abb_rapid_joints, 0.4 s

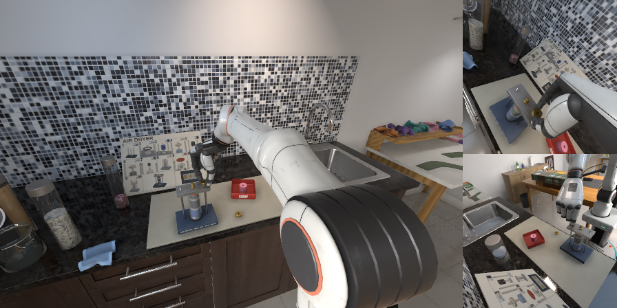R joints -1 4 92 6 62 -54, 640 99 195, -1 1 -100, 86 51 0, 10, tips 21 44 176, 22 89 178, 10 62 91, -14 58 81, -31 59 73. Torso joints 430. Camera 30 136 618, 86 -20 -46, -23 -97 0
MoveAbsJ [-1.1,4.4,91.8,5.6,62.2,-54.4], vmax, fine, tool0;
g_MoveTo 10.1;
Set_thumb [21.3,43.8,175.8];
Set_index [22.2,88.7,177.5];
Set_middle [9.6,61.7,91.0];
Set_ring [-13.9,58.3,80.8];
Set_little [-30.6,58.7,73.3];
Set_torso [430.0];

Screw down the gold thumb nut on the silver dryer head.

MoveAbsJ [-8.3,0.5,96.1,-17.2,54.3,-9.4], vmax, fine, tool0;
g_MoveTo 0.0;
Set_thumb [22.7,57.9,172.1];
Set_index [23.5,74.6,172.9];
Set_middle [9.6,63.7,89.0];
Set_ring [-14.1,59.5,80.6];
Set_little [-30.6,59.7,72.3];
